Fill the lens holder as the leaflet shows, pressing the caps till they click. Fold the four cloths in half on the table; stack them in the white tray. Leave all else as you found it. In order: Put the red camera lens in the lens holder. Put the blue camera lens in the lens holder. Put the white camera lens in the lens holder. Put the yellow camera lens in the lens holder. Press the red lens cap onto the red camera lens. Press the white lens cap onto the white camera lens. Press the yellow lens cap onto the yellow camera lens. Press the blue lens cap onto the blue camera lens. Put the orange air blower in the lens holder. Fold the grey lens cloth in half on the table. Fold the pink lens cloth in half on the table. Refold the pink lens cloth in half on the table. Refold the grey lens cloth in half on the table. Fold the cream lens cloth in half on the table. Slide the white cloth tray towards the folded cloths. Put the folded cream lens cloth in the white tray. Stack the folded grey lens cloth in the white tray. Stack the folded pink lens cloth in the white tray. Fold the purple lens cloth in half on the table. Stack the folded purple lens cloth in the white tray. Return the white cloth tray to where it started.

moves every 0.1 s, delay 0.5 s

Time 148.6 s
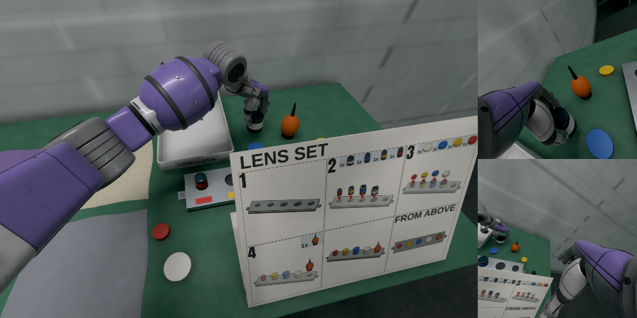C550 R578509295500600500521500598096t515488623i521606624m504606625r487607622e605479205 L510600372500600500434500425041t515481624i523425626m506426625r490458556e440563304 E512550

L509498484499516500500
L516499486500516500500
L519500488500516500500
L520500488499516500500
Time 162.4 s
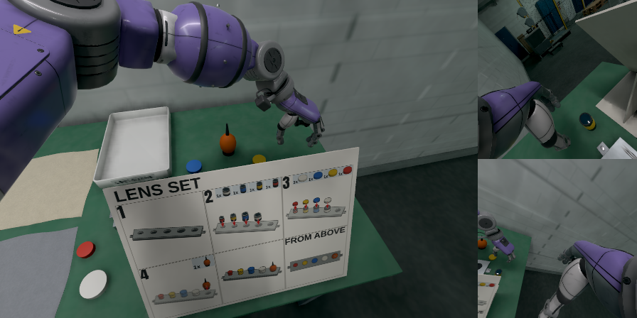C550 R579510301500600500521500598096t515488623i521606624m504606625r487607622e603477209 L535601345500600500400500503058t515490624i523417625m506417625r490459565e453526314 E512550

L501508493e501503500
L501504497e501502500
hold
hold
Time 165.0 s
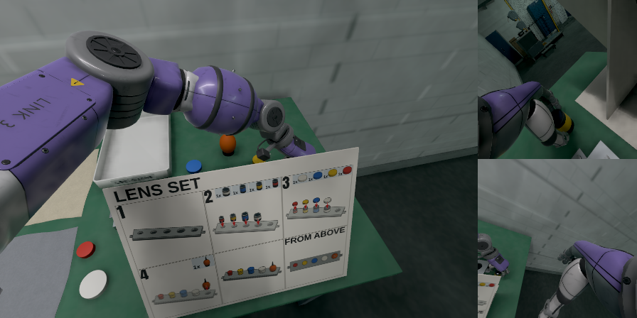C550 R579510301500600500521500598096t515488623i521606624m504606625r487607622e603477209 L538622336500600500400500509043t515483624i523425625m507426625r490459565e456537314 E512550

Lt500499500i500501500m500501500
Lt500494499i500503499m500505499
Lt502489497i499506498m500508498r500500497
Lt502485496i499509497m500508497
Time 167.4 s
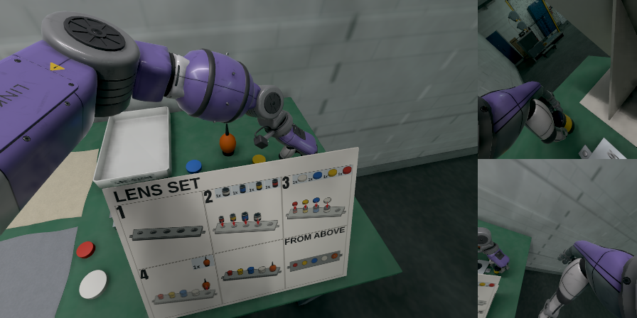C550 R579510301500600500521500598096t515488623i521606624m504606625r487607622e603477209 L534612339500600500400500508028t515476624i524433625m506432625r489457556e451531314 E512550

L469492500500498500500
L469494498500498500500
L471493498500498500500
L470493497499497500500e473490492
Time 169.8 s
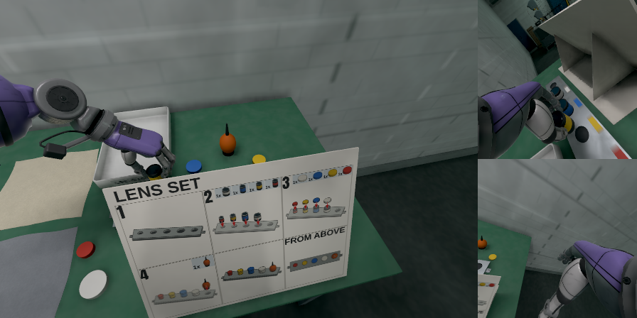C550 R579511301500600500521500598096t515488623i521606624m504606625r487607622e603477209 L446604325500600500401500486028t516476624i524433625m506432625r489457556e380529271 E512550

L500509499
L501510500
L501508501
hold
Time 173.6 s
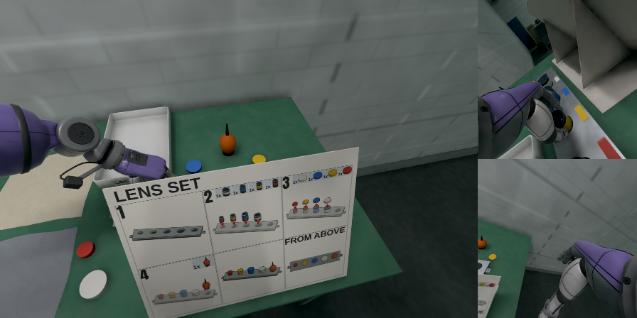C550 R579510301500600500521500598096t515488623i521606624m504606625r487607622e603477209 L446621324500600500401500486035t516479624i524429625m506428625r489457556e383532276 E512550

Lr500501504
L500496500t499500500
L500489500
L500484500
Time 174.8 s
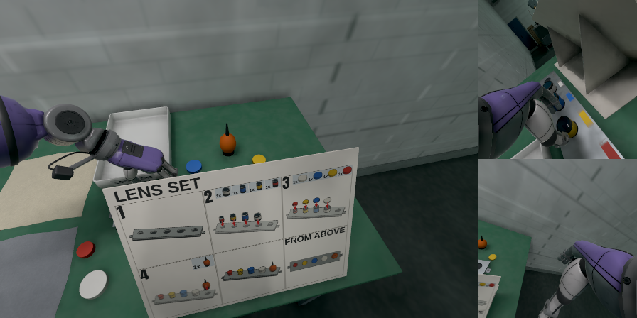C550 R579510301500600500521500598096t515488623i521606624m504606625r487607622e603477209 L446611323500600500401500487047t515484624i524422625m506422625r490459566e380530272 E512550

L487498494500495500500t500503500i499496500m500496500
L474496488500490500500
L468496486500488500500
L468497486500488500500i500499500m500499500
L469497487500489500500
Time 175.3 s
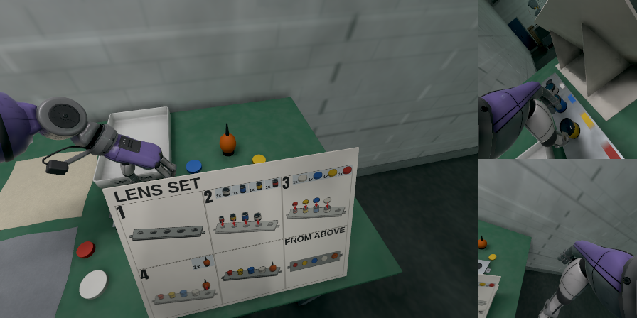C550 R579510301500600500521500598096t515488623i521606624m504606625r487607622e603477209 L446609323500600500401500486047t515484624i524422625m506422625r490459566e380530271 E512550

L469498486500488500500
L472502481500485500500e495505459
L477506477500483500500e497506457
L480509476500482500500e500504459
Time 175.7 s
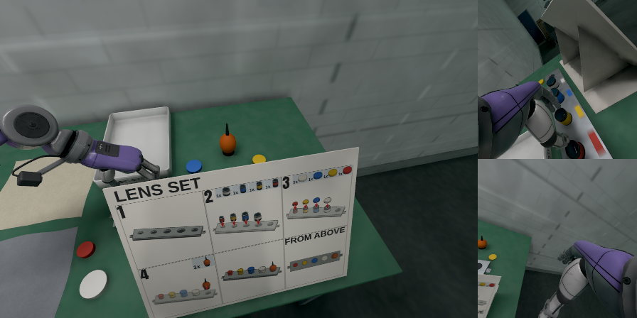C550 R579510301500600500521500598096t515488623i521606624m504606625r487607622e604477209 L434608318500600500404500471053t515487624i523419625m506418625r490459566e375531256 E512550

L480510476500482500500e502501461
L480510476499482501500
L480508475499481500500
L479509475500481500500
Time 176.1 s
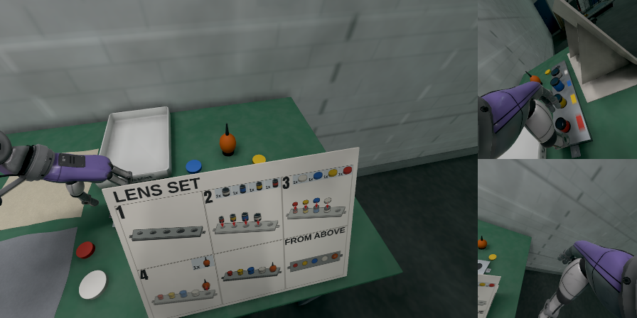C550 R579510301500600500521500598096t515488623i521606624m504606625r487607622e603477209 L422608310500600500413500451054t515487624i524419625m506418625r490459566e372533238 E512550

L480509477500483500500
L486512483500488500500e506499479
L493516490500494500500e503504491
L496519492500496500500
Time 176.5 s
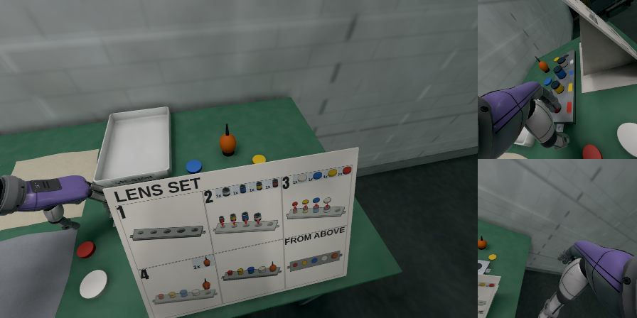C550 R579511301500600500521500598096t515488623i521606624m504606625r487607622e603477209 L413613300500600500430500429054t515487624i524419625m506418625r490459566e373532222 E512550

L498517494500497500500
L499511496
L500504499
hold
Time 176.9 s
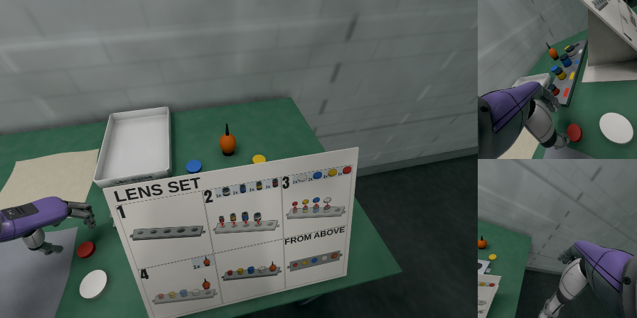C550 R579510301500600500521500598096t515488623i521606624m504606625r487607622e603477209 L407618292500600500444500417054t515487624i524419625m506418625r490459566e376532212 E512550

hold
hold
L500509499
L500517499
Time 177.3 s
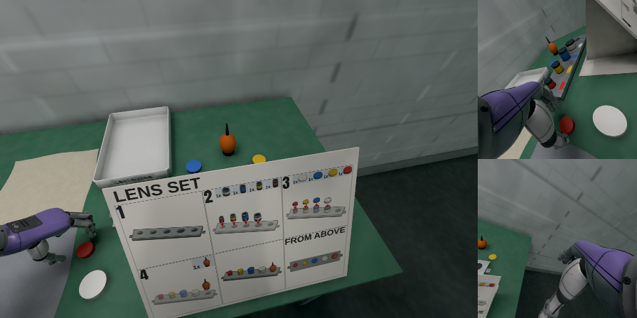C550 R579510301500600500521500598096t515488623i521606624m504606625r487607622e603477209 L407623290501600500447500415054t515487624i524419625m506418625r490459566e376532213 E512550

L500516499
L500510500
L500507500e500506503
L501506500
L500505499
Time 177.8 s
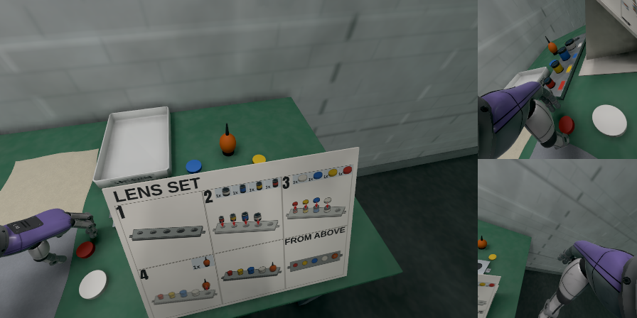C550 R579510301500600500521500598096t515488623i521606624m504606625r487607622e603477209 L407625290500600500447500415054t515487624i524419625m506418625r490459566e375533215 E512550

L500502500
hold
hold
hold
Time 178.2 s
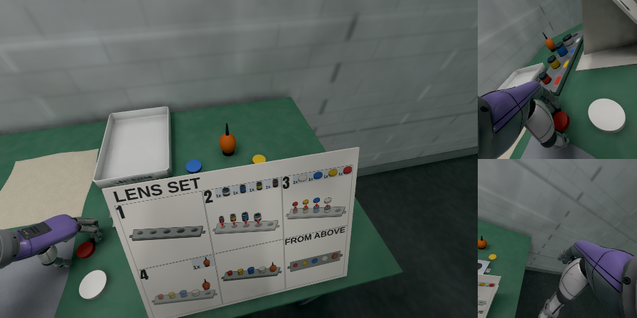C550 R579510301500600500521500598096t515488623i521606624m504606625r487607622e603477209 L407630290501600500447500415054t515487624i524419625m506418625r490459566e375535217 E512550

Lt500495500i500505500m500505500
hold
Lt500495500i500505500m500505500
Lt500496500i500505500m500505500
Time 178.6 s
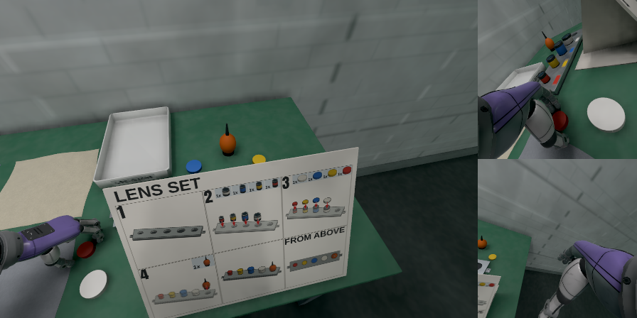C550 R579511301500600500521500598096t515488623i521606624m504606625r487607622e603477209 L407631290500600500447500415054t515487624i524419625m506419625r490459566e375535217 E512550

Lt500496500i500505500m500505500
Li500505500m500505500
Lt500496500i500505500m500505500
Lt500496500i500505500m500505500
Lt500495500i500505500m500505500
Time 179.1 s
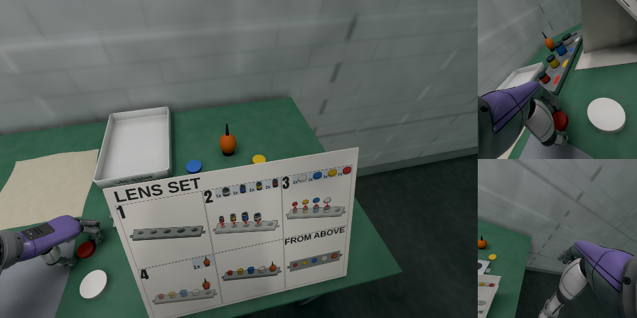C550 R579511301500600500521500598096t515488623i521606624m504606625r487607622e603477209 L407631290500600500446500416044t515483624i524425625m506423625r490459566e375535217 E512550

Li500505500m500505500
Lt500494500i500505500m500505500
L500497500t500499500i500501500m500505500
L500492500t501493499i500503499m500502499
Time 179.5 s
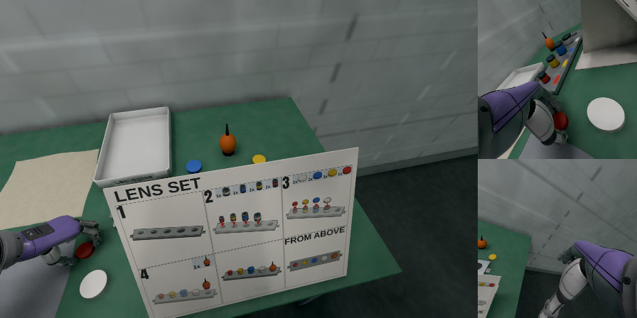C550 R579511301500600500521500598096t515488623i521606624m504606625r487607622e603477209 L407631290500600500447500415036t515481624i524431625m506429625r490459566e375535217 E512550

L500487500t502482496i499508498m500507497r500500498
L500485499t503471492i498513496m500511495r500500497
L502484503500501500500t503470490i498514495m499513494
L508485511500504500500t502470491i498515495m499515494r500500497e499500504
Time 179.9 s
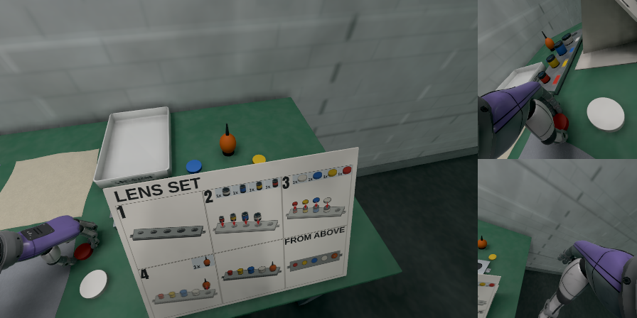C550 R579511301500600500521500598096t515488623i521606624m504606625r487607622e603477209 L407630290500600500447500415032t515481625i524434626m506433626r490459566e375535216 E512550

L512485517500506500500t501478495i498512497m499511496r500500497
L513484519500506500500t501479495i498511497m500511496
L513483519500506500500r500500497
L513484519500506500500
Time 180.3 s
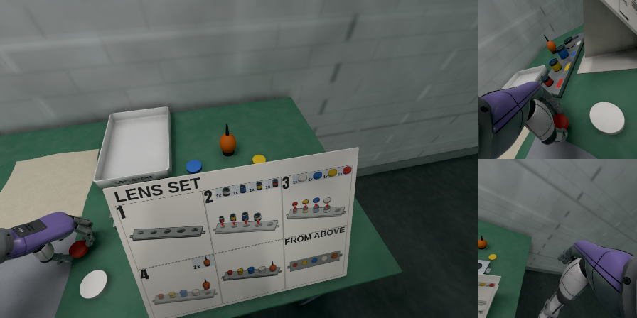C550 R579511301500600500521500598096t515488623i521606624m504606625r487607622e603477209 L407624290500600500446500416028t515478624i524435625m506433625r490459563e375532214 E512550

L514488520500506500500
L516494522500507500500r500499498
L517499524500507500500e497505533
L517500525500507500500
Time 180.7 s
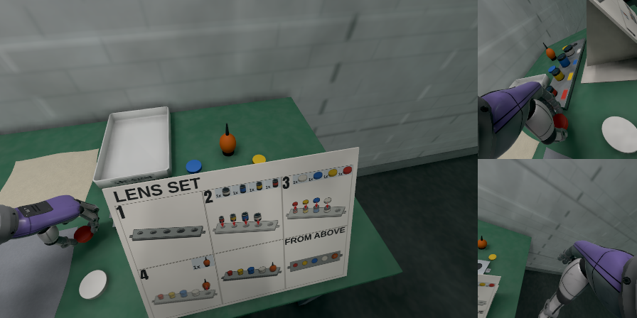C550 R579510301500600500521500598096t515488623i521606624m504606625r487607622e603477209 L412617298500600500439500421029t515478625i524436626m506433625r490459560e374532220 E512550

L517499525500507500500r500499498
L518498526501507500500
L515501522501505500500
L509506513
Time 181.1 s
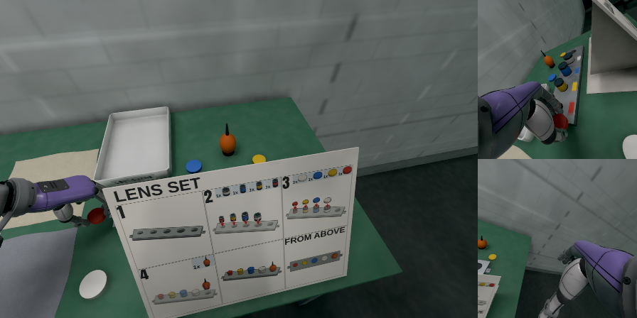C550 R579510301500600500521500598096t515488623i521606624m504606625r487607622e603477209 L419614307500600500431500427029t515478625i524436626m506433625r490459557e372533232 E512550

L504508506
hold
hold
hold
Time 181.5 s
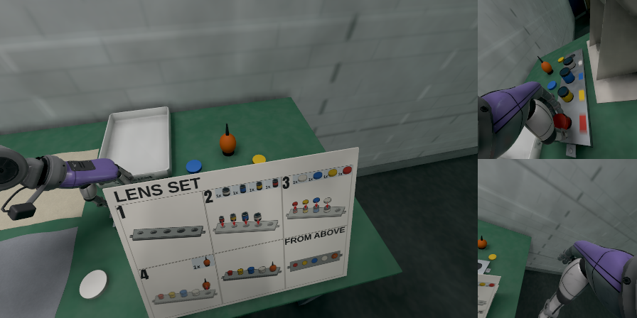C550 R579511301500600500521500598096t515488623i521606624m504606625r487607622e603477209 L426614318500600500425500434029t515478625i524436626m506433625r490458556e373532247 E512550

hold
hold
hold
hold
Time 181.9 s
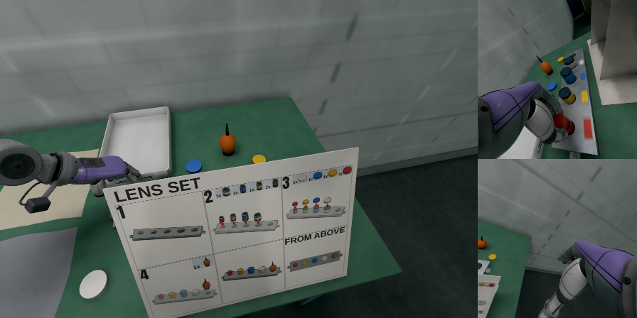C550 R579510301500600500521500598096t515488623i521606624m504606625r487607622e603477209 L427616319500600500424500434029t515478625i524436626m506433625r490458556e373532250 E512550

L502502501
L503504502
L503503502
L501501501
L500500500
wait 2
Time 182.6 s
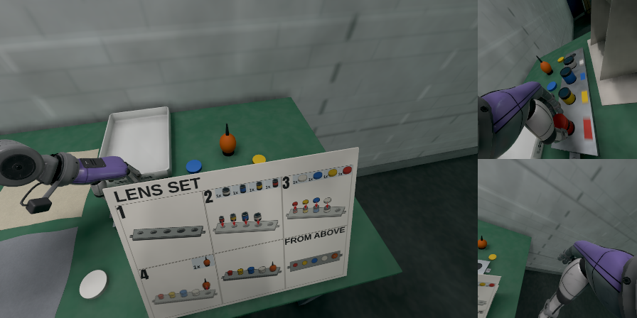C550 R579511301500600500521500598096t515488623i521606624m504606625r487607622e603477209 L428616320500600500424500434029t515478625i524436626m506433625r490458556e373532251 E512550

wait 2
L500501499
L500502499
L500503499
L500504499
L500504499
L500504500
